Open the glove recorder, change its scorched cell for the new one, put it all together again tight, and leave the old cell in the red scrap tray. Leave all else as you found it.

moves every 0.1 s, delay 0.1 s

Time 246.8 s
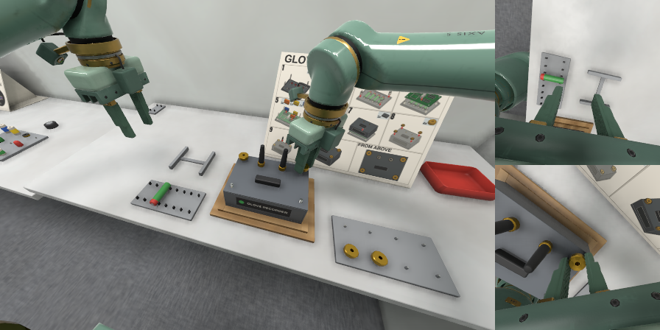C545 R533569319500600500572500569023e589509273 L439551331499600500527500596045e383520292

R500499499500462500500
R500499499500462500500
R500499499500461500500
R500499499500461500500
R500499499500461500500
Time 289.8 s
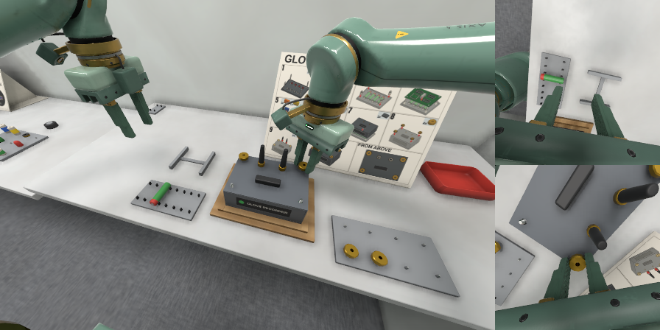C545 R533569319501600499432501573023e587507273 L439551331499600500527500596045e383520292

R501500499500464500500
R500500499500464501500
R500499499500464500500
R500499499500468500500
R500499500500481500500
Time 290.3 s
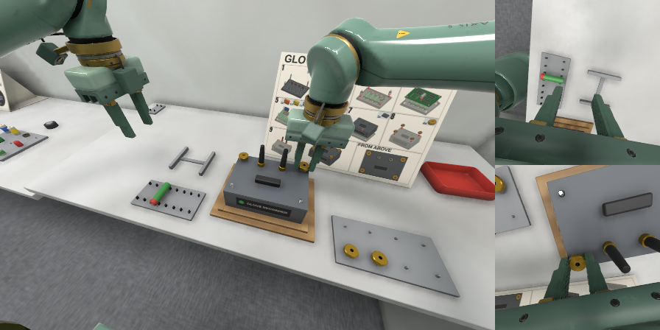C545 R533569319500600500402500520023e587506272 L439551331499600500527500596045e383520292

hold
hold
R500499499500500500500
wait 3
R500498500
hold
R500498499
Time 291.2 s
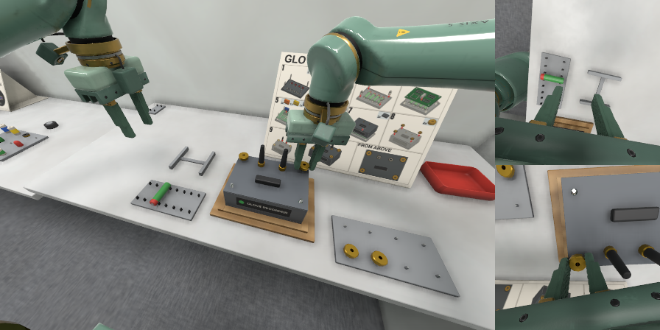C545 R533568319500600499400500509023e587506272 L439551331499600500527500596045e383520292

hold
R500498499
hold
R500498500
hold
hold
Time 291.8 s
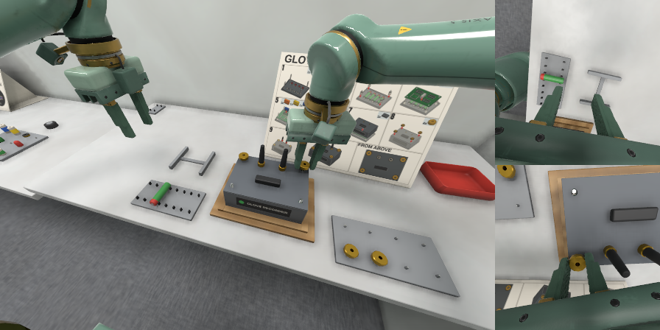C545 R533568319500600499400500509023e587506272 L439551331499600500527500596045e383520292

hold
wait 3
R500489499501500500504
R501481499501501500500
R505483495500505500500
R509489491500510500500
